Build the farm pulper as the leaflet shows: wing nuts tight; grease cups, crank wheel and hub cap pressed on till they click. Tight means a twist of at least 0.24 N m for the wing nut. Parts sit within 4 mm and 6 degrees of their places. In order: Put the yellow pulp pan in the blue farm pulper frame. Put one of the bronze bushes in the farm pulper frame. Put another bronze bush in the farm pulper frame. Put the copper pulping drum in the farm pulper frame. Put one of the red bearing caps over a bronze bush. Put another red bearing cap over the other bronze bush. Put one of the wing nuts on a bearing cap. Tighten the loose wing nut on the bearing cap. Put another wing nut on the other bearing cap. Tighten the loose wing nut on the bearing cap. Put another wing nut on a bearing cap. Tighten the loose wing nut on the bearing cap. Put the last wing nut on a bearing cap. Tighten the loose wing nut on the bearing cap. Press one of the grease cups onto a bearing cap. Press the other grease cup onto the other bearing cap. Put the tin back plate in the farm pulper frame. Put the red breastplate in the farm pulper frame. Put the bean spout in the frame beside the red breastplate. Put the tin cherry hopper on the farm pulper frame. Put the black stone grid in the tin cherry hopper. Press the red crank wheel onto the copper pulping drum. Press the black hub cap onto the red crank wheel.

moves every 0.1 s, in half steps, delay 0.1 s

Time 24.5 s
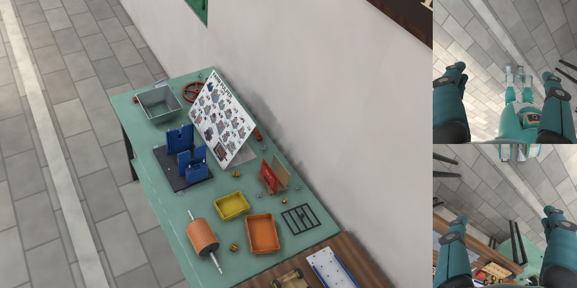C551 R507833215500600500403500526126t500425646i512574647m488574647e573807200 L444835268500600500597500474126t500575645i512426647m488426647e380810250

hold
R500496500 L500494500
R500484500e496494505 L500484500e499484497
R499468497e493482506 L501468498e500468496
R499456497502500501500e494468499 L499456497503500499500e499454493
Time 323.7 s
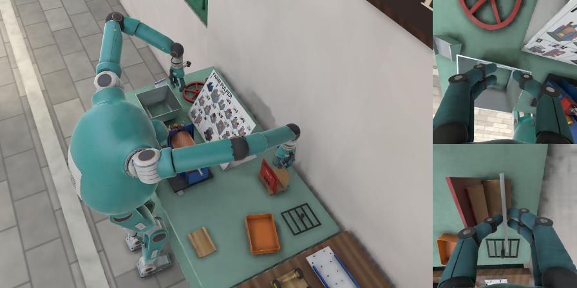C551 R589866516500600500589500545005t500489646i512511647m488511647e529786476 L464854630500600500562500422027t500522645i512479646m488478647e396767641

Rt500500499i500494500m500499500
Rt500512494i500492496m500490495
Rt500523486i500484491m500482490
Rt500532479i500478486m500476486
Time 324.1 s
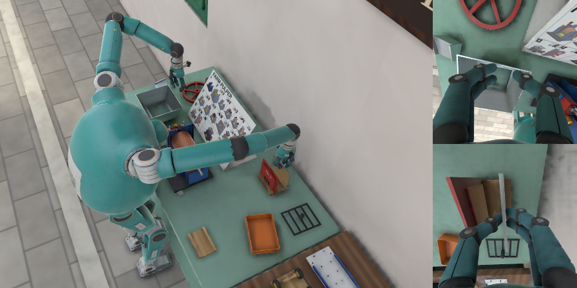C551 R589866516500600500589500545001t500490646i512508647m488508647e529786476 L464854630500600500562500422027t500522645i512479646m488478647e396767641

Rt500530480i500478488
R500496500t500529481
R500484500
R500472500
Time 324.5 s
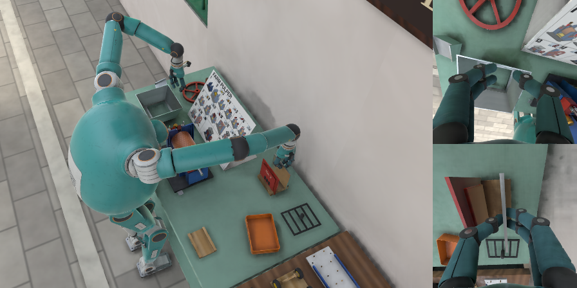C551 R589866516500600500589500545000t500492645i512507646m488507646e529786476 L464854630500600500562500422027t500522645i512479646m488478647e396767641

R500464500
R499466502
R499476502
hold
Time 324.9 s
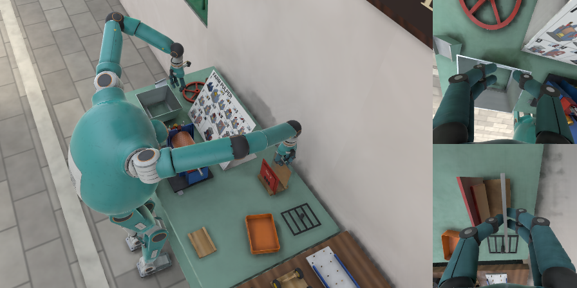C551 R589859516500600500589500545000t500492645i512508646m488507646e529783475 L464854630500600500562500422027t500522645i512479646m488478647e396767641

hold
hold
R492464499
R483426499
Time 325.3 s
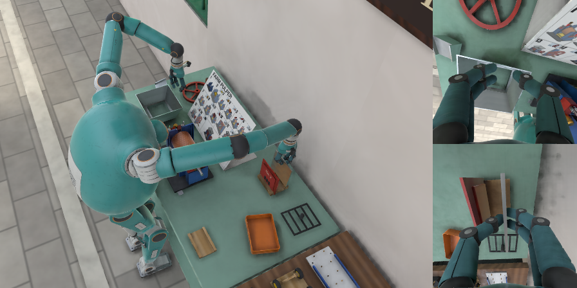C551 R589858516500600500589500545000t500492645i512508646m488507646e529782475 L464854630500600500562500422027t500522645i512479646m488478647e396767641

R477390503e484424482
R471380507e479422488
R467372509e477426488
R464378508e475434487
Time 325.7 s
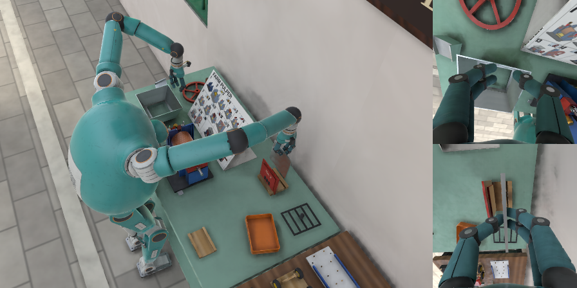C551 R585838517501600500589499545000t500492645i512508646m488507646e526768471 L464853630500600500562500422027t500522645i512479646m488478647e396766641

R452384509e470432484
R435394513e468434479
R417414520e467438472
R403444525502500501500e465442467
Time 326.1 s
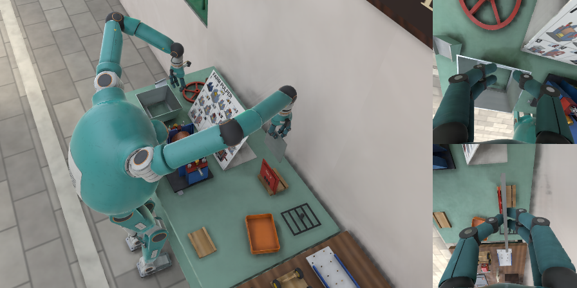C551 R574813519501600500589499545000t500492645i512508646m488507646e520753467 L464853630501600500562500422027t500522645i512479646m488478647e396766641

R390470534504500502500e466448467
R381486541506500501500e469456475
R378508542e474468484 Le503504503
R382508543506498501500e473468492
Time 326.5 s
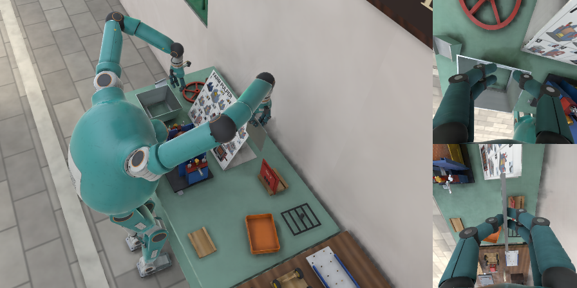C551 R551805526501600502589498545000t500492645i512508646m488507646e513742461 L464854630500600500562500422027t500522645i512479646m488478647e396766641

R383520540505498502500e478476501
R380512538506500501500e482480501
R378510537506500501500e489488510
R381508536505500502500e484484517
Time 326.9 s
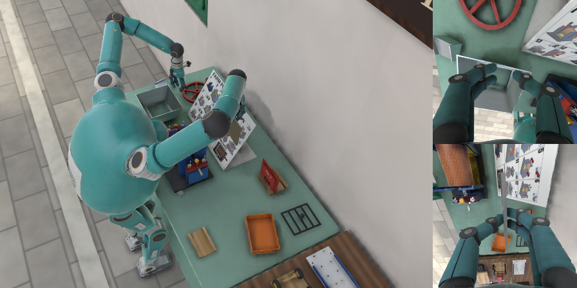C551 R526808535501600506589496545000t500492645i512508646m488507646e508736460 L464854630500600500562500422027t500522645i512479646m488478647e395767641

R385514536505500502500e477480531
R392516535e472476533
R412528524504498502500e477484536
R439542514
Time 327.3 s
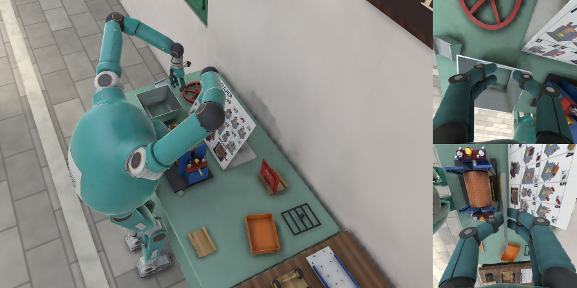C551 R501811544501600510589494545000t500492645i512508646m488507646e503732466 L464853630501600500562500422027t500522645i512479646m488478647e395767641

R471528507t500528483i500477487
hold
hold
hold
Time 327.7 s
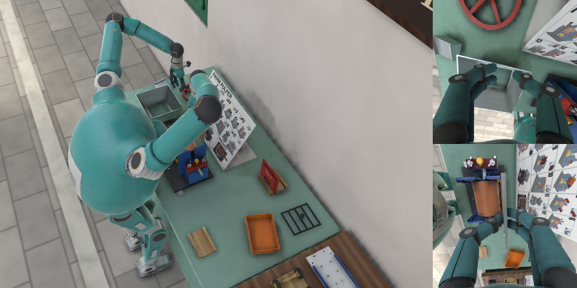C551 R493817546500599510589495546000t500492645i512508646m488507646e501731471 L464854630500600500562500422027t500522645i512479646m488478647e395767641

R498508499502502496500
R499516497502502495500
R497516497502500496500
R499514497
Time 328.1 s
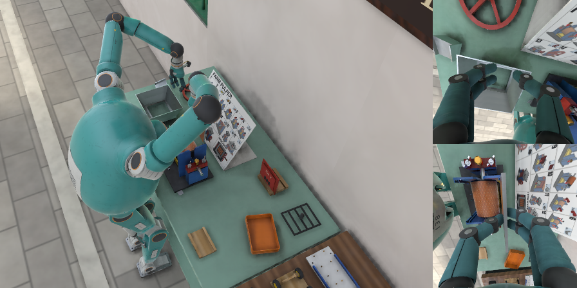C551 R492819545502599511589493545000t500492645i512508646m488507646e501731471 L464854630500600500562500422027t500522645i512479646m488478647e395767641

R498510499501500498500
hold
R502500496
R502502495498500499500
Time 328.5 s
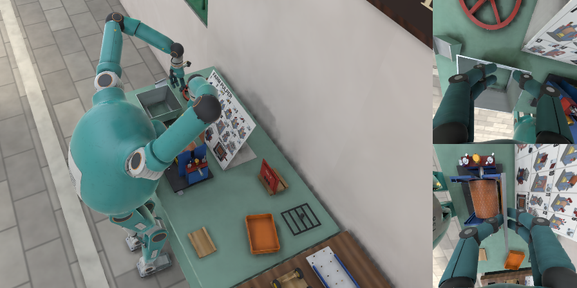C551 R492821545504599512589491545000t500492645i512508646m488507646e501731472 L464854630500600500562500422027t500522645i512479646m488478647e395767641

R496512505491500496500
R491520516484500493500
R492514514487500494500
R497504507495500496500
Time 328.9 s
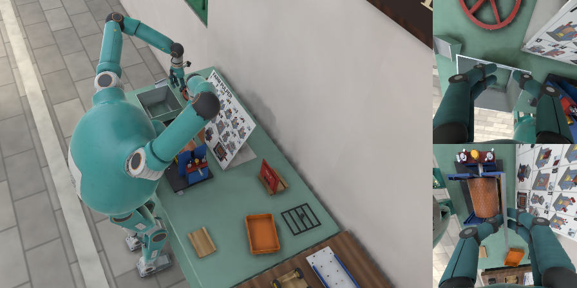C551 R492824546506600506589492545000t500492645i512508646m488507646e499731477 L464854630500600500562500422027t500522645i512479646m488478647e395767641

hold
R499498497500500500500
R500502500
R499518502
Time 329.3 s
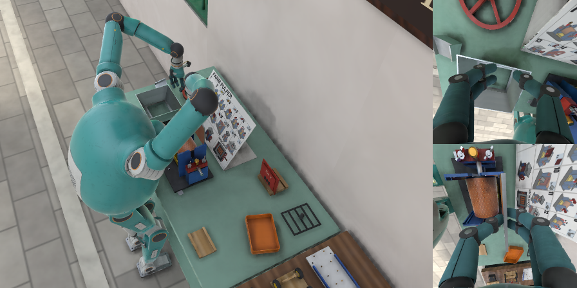C551 R491824547508600503589491546000t500492645i512508646m488507646e498731480 L464853630500600500562500422027t500522645i512479646m488478647e395767641

R499536502e500506520
R497556501e500514533
R497570501e505520537
R499580502e507526543
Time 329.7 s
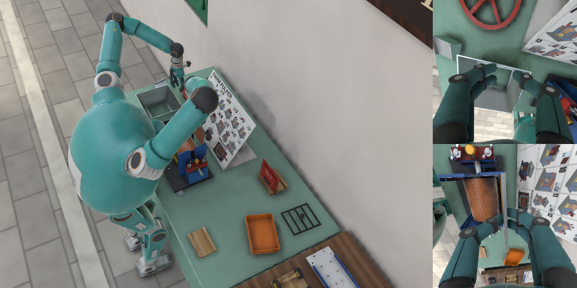C551 R491832547508600503588491546000t500492645i512508646m488507646e498732484 L464853630501600500562500422027t500522645i512479646m488478647e395767641

R499574502e502526545
R498560499
R501540498
R499528497
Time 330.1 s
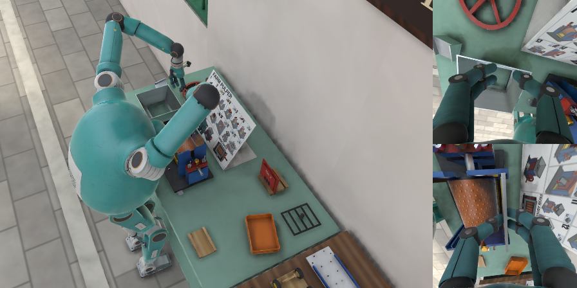C551 R491847548508600503589492546000t500492645i512508646m488508646e500738493 L464854630500600500562500422027t500522645i512479646m488478647e395767641

R499520497
hold
R498502499
hold
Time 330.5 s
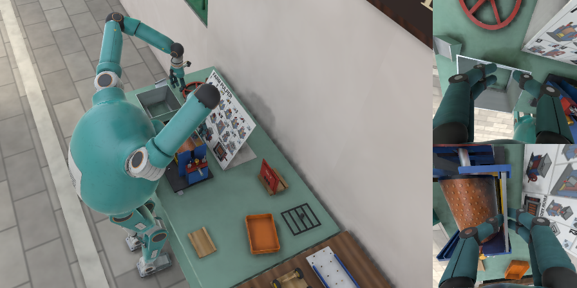C551 R491852547508600503589492546000t500492645i512508646m488508646e500740495 L464854630500600500562500422027t500522645i512479646m488478647e395767641

hold
Rt500514493i500487494m500487494
Rt500499500i500499500m500499500
Rt500498500i500501500m500501500
Rt500497500i500502500m500502500
Rt500497499i500503499m500503499
Rt500492500i500507499m500508499
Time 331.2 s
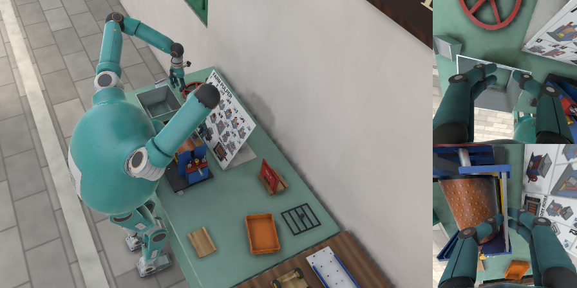C551 R491852547508600503589492546004t500490645i512510647m488510647e500740495 L464854630500600500562500422027t500522645i512479646m488478647e395767641

Rt500488500i500514499m500515499
Rt500489501i500511500m500511500
hold
hold
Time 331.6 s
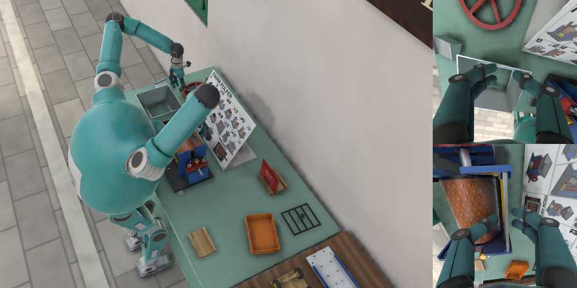C551 R491852547508600503589492546025t500479645i512521646m488521646e500740495 L464854630500600500562500422027t500522645i512479646m488478647e395767641

hold
hold
R499480502t500496500i500503500m500503500
R499460502
